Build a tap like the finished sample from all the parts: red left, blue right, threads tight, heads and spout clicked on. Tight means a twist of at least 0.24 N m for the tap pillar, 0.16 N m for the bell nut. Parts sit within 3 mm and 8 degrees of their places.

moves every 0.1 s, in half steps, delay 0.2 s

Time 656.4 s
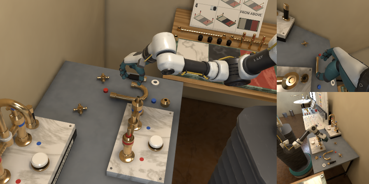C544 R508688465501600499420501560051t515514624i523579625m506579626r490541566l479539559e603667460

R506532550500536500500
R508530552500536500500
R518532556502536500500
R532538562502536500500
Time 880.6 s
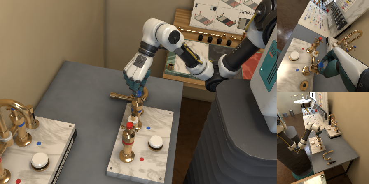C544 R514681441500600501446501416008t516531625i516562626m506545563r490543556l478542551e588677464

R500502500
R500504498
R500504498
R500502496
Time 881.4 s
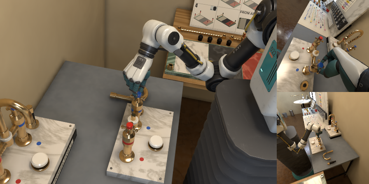C544 R514682441500600501446501416008t516530625i516562626m506545563r490543556l478542551e589678464

hold
hold
hold
R500500498
R502500498
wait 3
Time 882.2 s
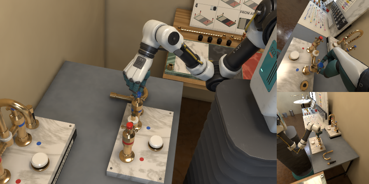C544 R514682441500600501446500416008t516531625i516562626m506545563r490543556l478542551e589677465

Rt500511497
R500500496
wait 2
Rt500508498i501492498
Rt500503499i500497499
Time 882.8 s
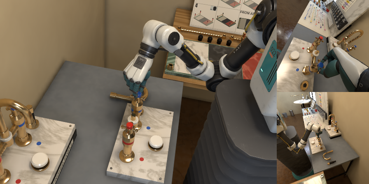C544 R514682441500600501446501416008t516531625i516562626m506545563r490543556l478542551e589678465

R498498498t500499500i500501500
Rt500497500i500503500
Rt500495500i500505500
Rt500490500i500510500m500498503r500500503l500498503
Rt500493500i500508500m500499504r500499504l500499503
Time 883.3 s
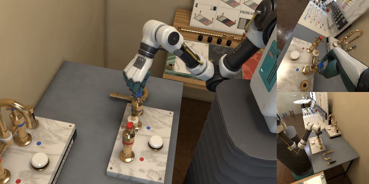C544 R514683441500600501446501416012t515528625i516564626m506545563r490543556l478542551e589678465

Ri500505500m500500506r500498507l501498506
Rm500500506r500499504l500499504
Ri500499500m500500506r499500504l500500503
Rt500501500m500499505r500500502l500500502
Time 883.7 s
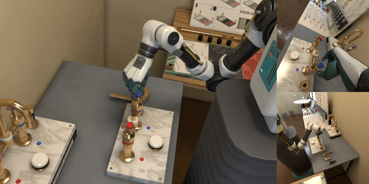C544 R513683441500600501446501416023t515521625i516573626m506544568r490541561l478540555e589678465

Rt500501500r500500502
Rr500500502
Rr500500502l500500501
Rr500499501
R502494498r500499501
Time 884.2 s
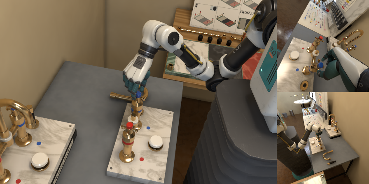C544 R513683441500600501446501416021t515521625i516572626m507543574r490541565l478540558e589678465

R502488498l501499501
R500480498
R498476498
R500472498
R500472498
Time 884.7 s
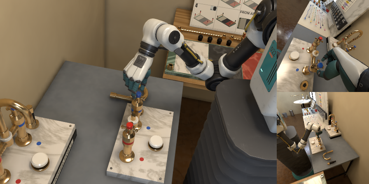C544 R514681441500600500446500416021t515521625i516572626m507543574r490540566l479539559e588677465

R502472498
R502478498
R502486496
hold
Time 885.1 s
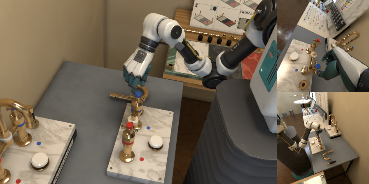C544 R514676441500600501446501416021t515521625i516572626m507543574r490540566l479539560e586676467

hold
hold
hold
Rt500499500i500502500m500501501
Rt500492501i501510501m499501510
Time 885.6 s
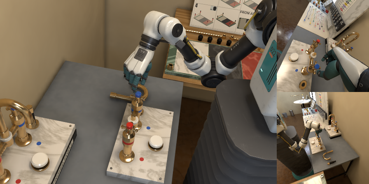C544 R514674441500600501446501416021t515521625i516572626m507543574r490540566l479539560e585675468

Rt499480501i502521501m498514535
Rt500472499i507528499m499537547
Rt500474497i506521498m501558539
Ri506514497m501545518
Rm501527502
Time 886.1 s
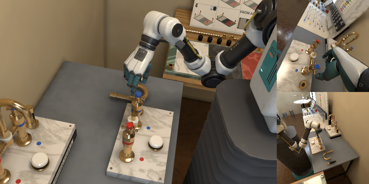C544 R514674441500600501446501416054t515504626i518592627m505554607r490540566l479539560e585675468

Rm500512499
hold
hold
hold
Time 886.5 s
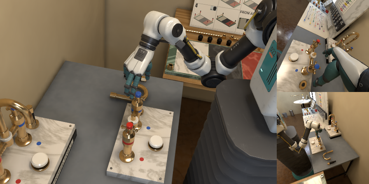C544 R514674441500600501446501416096t515488623i524606624m506601625r490540566l479539560e585675468

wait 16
R498496508500504500500t500508502i500494502m500494501
R498496520500508500500t500518501i500484501m500487500
R496498542500516500500t500517501
R494498560500522500500t500512500i500489500m500488500
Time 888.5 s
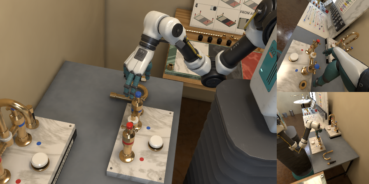C544 R514674441500600500446500416096t515488623i524606624m506606625r490540566l479539560e585675469

R492500578500530500500t500513500i500489500m500488500
R492502584500534500500t500515500i500488500m500488500
R494508574500536500500t500514500i500489500m500488500
R496514558500536500500t500504500i500490500m500488500
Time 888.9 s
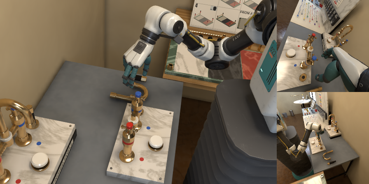C544 R512674451500600501436501423069t515506624i524589625m506591625r490540566l479539560e592666490

R500522540500536502500t500502500i500495500m500495500
R502528532500536502500t500502500i500496500m500495500
R504530528500536502500t500502500m500499500
R504530530502536500500t500507499i500496499m500496499r500500497l500500498
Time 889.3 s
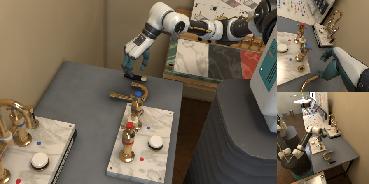C544 R512677466501600500418501443041t515519624i524574626m506575625r490540566l479539560e602652506

R504530528502536500500t500501500i500498500m500499500r500500499l500501500
R504530526500536500500i499500500r500500501l500500501
R506530526500536500500i500501500r500500502l500500501
R508532530502536500500i500501500r500500501
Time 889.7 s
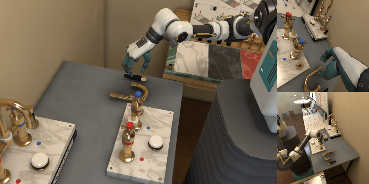C544 R513684472501600500406501465033t515524624i524571625m506572625r490540564l479539558e609651507

R508532528502536500500t500499500
R506532526502536500500
R508534522500536500500
R512538522502536502500
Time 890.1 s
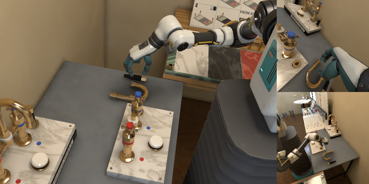C544 R514689478500600500401500486035t515522624i524572625m506573625r490540566l479539560e614655504

R516540518502536504500
R522544514502536504500
R528546512502536504500
R530548512502536506500
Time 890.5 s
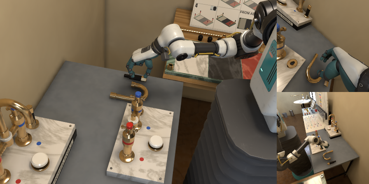C544 R516697483499600500401499511036t515521624i524572625m506573625r490540566l479539560e619663495

R530550512504536506500
R528550510504532504500
R518558504502524502500
R508564500502514502500
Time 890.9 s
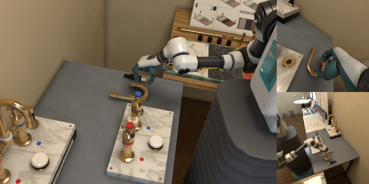C544 R522708486496600502408495538036t515521624i524572625m506573625r490540566l479539560e626669483

R502554500
R502534500500502500500
R500514500
hold
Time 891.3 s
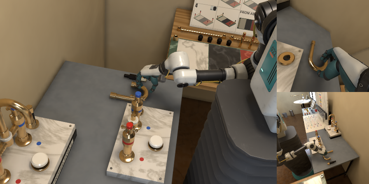C544 R525720487494600504413493549036t515521624i524572625m506573625r490540566l479539560e629674472

hold
hold
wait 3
R498502498
R498506496500502500500
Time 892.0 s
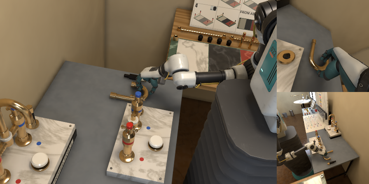C544 R525722487495600503413494549036t515521624i524572625m506573625r490540566l479539560e629674472

R498512494
R498516494502502502500
R496522494502502502500
R498526494
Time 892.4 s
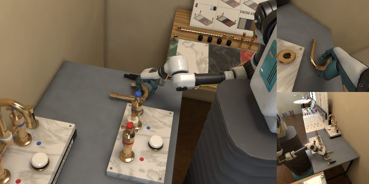C544 R525723487495600503414494550036t515521624i524572625m506573625r490540566l479539560e629674470

R498526494500502500500
R500522496
R498514498
R498510500
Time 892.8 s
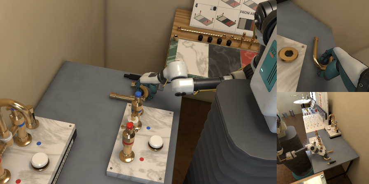C544 R524728486494600504414493551036t515521624i524572625m506573625r490540566l479539560e628676466

hold
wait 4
Rt500505500i500495500m501495500
hold
Ri500495500m500495500
